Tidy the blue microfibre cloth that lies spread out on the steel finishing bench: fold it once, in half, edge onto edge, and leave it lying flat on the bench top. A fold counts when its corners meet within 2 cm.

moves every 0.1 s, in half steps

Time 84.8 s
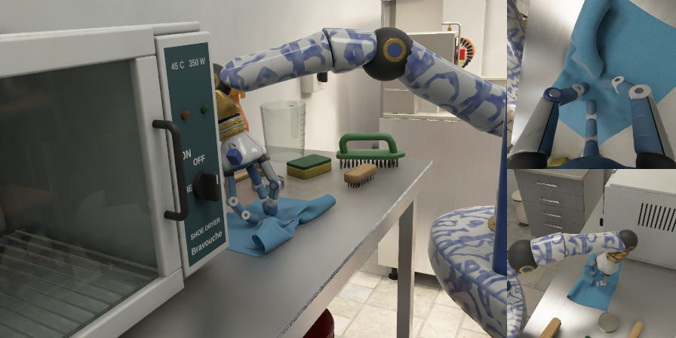C518 R501592465533592479423539550027t500488647i523513647m477513647e561527484

R486494509501500506500
R486490509503498505500
R487480507506492509500
R489472507507486513500
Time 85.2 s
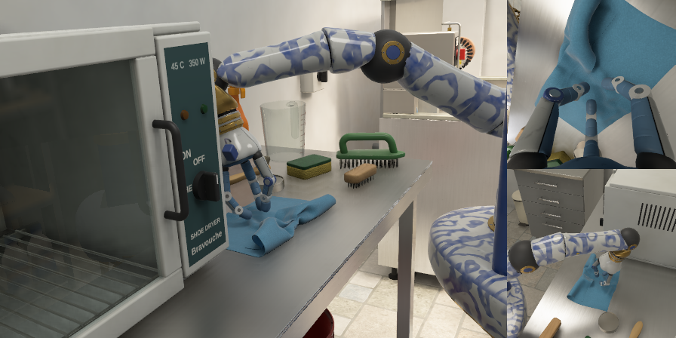C518 R498589467529594482420534549027t500488647i523513647m477513647e561527483

R495470505507482515500
R501474504506480515500
R509476504506478515500
R514478507506476515500
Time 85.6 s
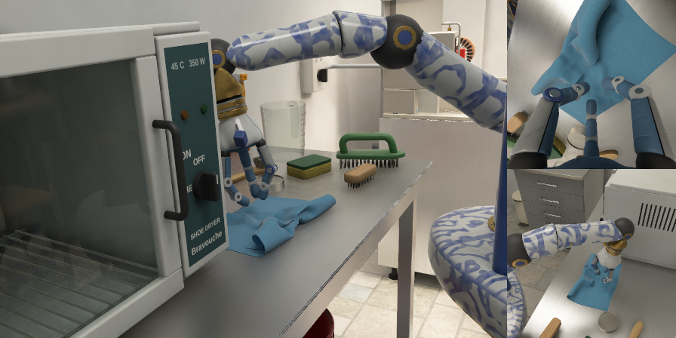C518 R497584469520597490410523538027t500488647i523513647m477513647e565520482

R517480511506474515500
R519482512506474515500
R519486512504474516500
R521490512504472516500
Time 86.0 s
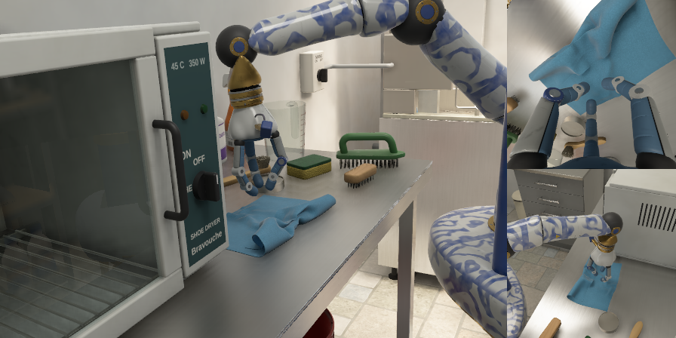C518 R501580471510599497403510520027t500488647i523513647m477513647e575510483

R524492513501472514500
R525492513499472513500
R528492514499472513500
R530492514499472513500
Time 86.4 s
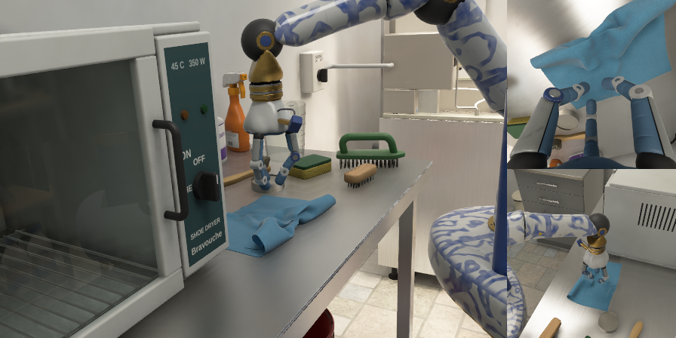C518 R506579474500600498400500498027t500488647i523513647m477513647e585502485

R530492514499470513500
R532494515499470513500
R532496515499472513500
R534496515499472513500
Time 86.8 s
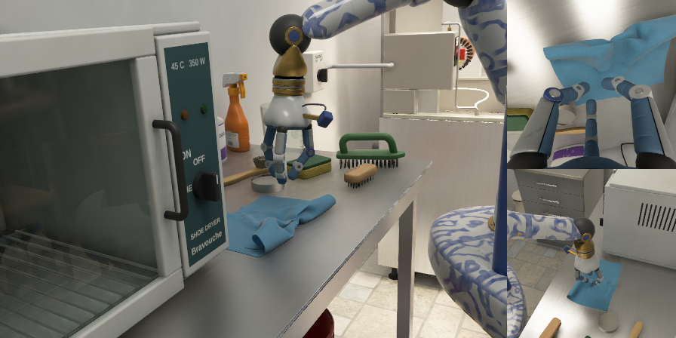C518 R513578477490599497403490476027t500488647i523513647m477513647e597495486

R532498513497474513500
R532498513496474511500
R532500513496474509500
R531504511495472507500
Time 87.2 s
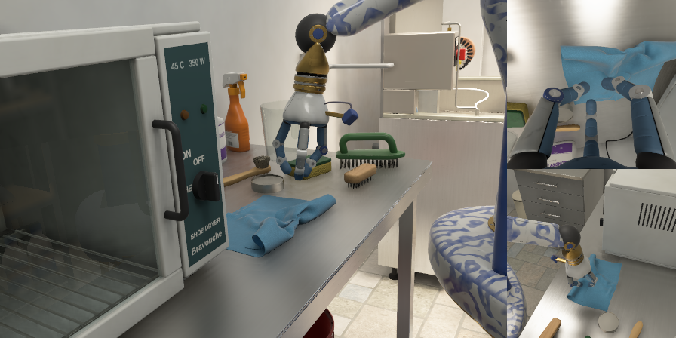C518 R519578479483598492411481458027t500488647i523513647m477513647e608491485

R534506513495474507500
R533508511495474507500
R533510509495476507500
R531510509495478505500
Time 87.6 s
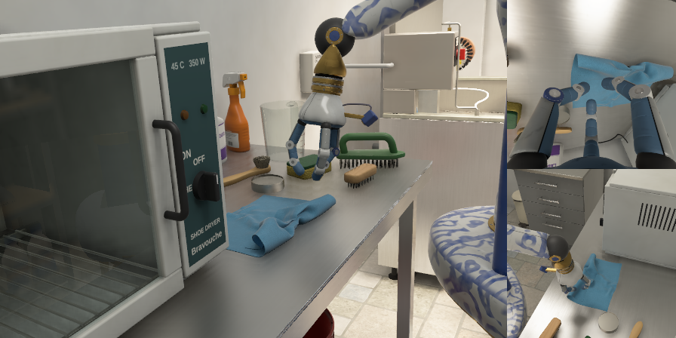C518 R527580481479597485422475442027t500488647i523513647m477513647e615489483

R529510510495478505500
R527510508495480505500
R515506505
R504502501500496500500
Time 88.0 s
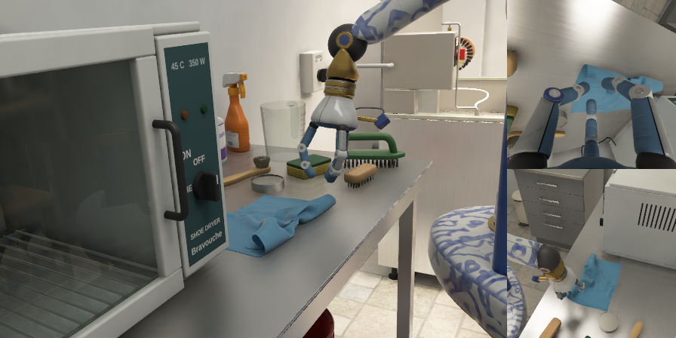C518 R532582483478595480431470434027t500488647i523513647m477513647e618489482

R500500500
hold
Ri510506500m490506500
Ri516509502m484509502
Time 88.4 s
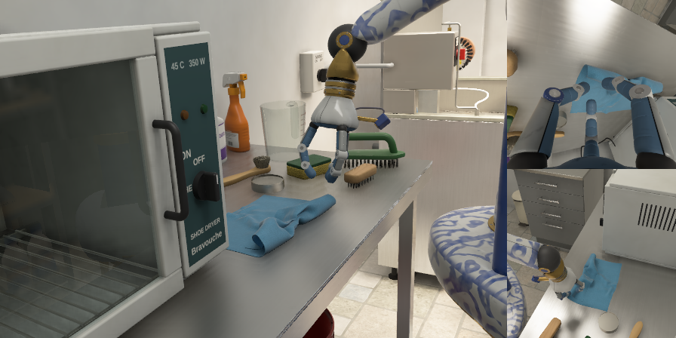C518 R532582483479596480432470433027t500488647i523513647m477513647e618489482

Ri518511503m482511503
Ri518511501m482511501
Ri519511500m482511500
Ri519511498m481511498
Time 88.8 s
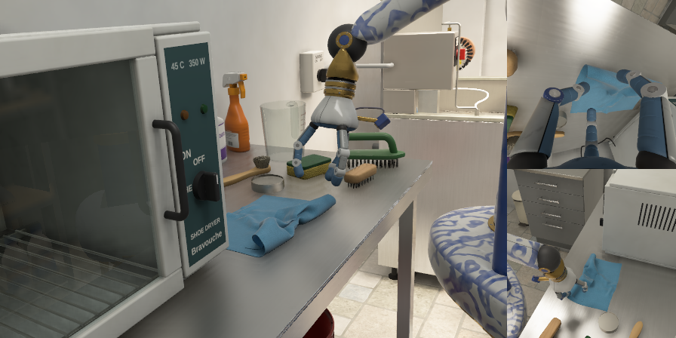C518 R532582483479596480432471433064t500488647i547527649m453527649e618489482

Ri516509498m484509498
Ri513507498m487507498
Ri509505498m490506498
Ri508505499m492505499
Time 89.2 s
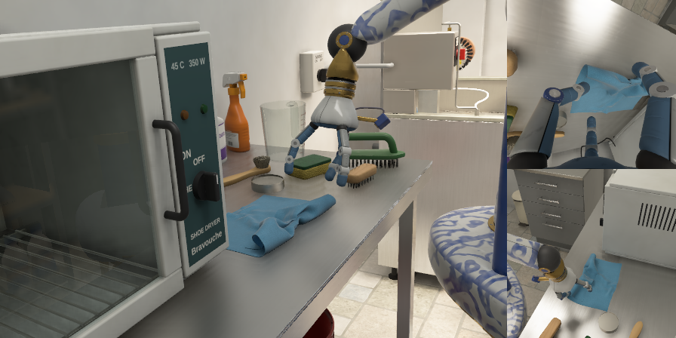C518 R532582483479596480432471433089t500488647i563536647m437536647e618489482

Ri507504499m493504499
Ri506504498m493504498
Ri507504498m493504498
R502500502498500500500i505503498m495503498
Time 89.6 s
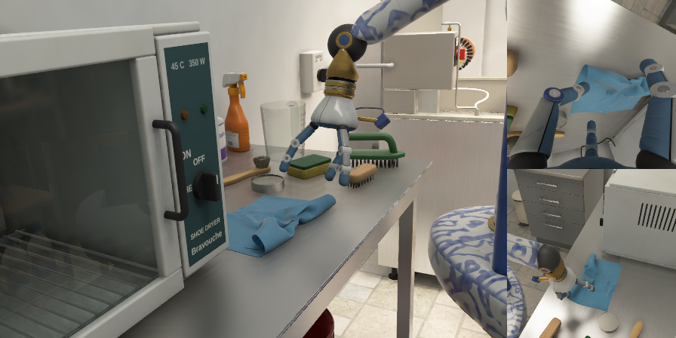C518 R532582483479596480432471433105t500488647i573542645m426542645e618489482

R509508504493498506500
R518518506488494511500
R520526506485492514500
R516528507483494516500
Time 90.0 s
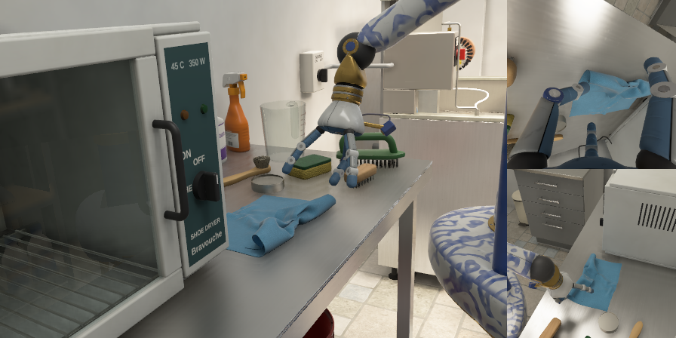C518 R535585483473592472436461433109t500488647i576544644m424544644e620488482

R509526504487496513500
R506524501490496509500
R502522502492498508500
R502516502493498506500
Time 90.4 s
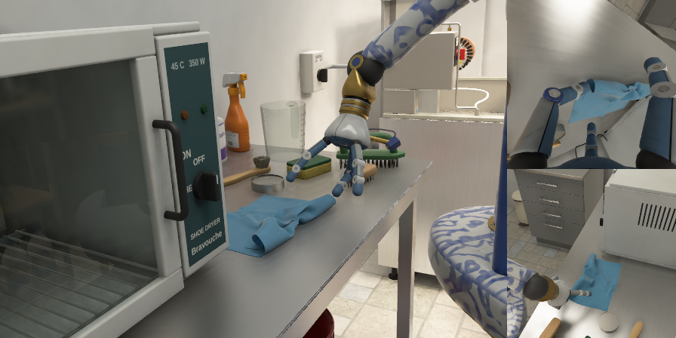C518 R536590483467587463442450436109t500488647i576544644m424544644e619489484

R502508502497500503500
hold
hold
hold
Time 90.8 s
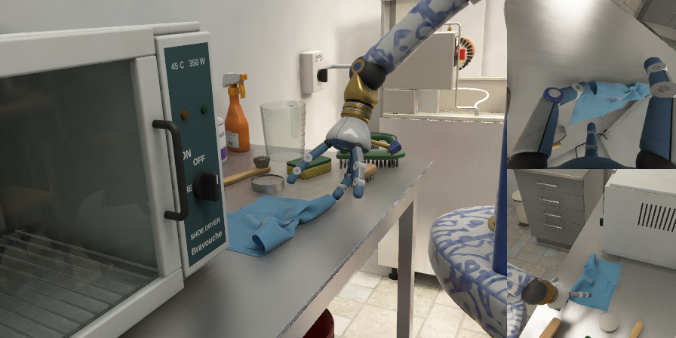C518 R536592484466586462442448436109t500488647i576544644m424544644e619489485

R500500498
R500502498500498500500
R500504498
R500506500
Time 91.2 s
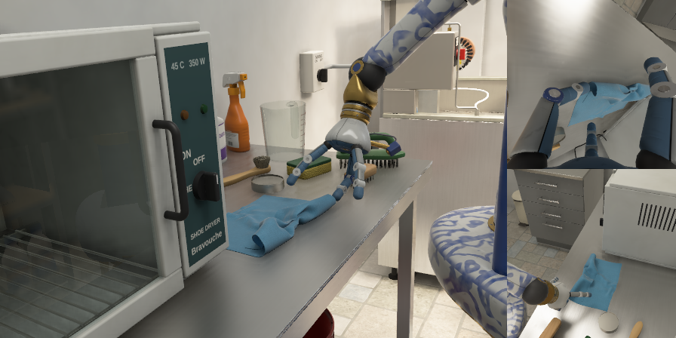C518 R536592483466586461443448436109t500488647i576544644m424544644e618489485

R500504500
R500504500
R500504500
R500504500
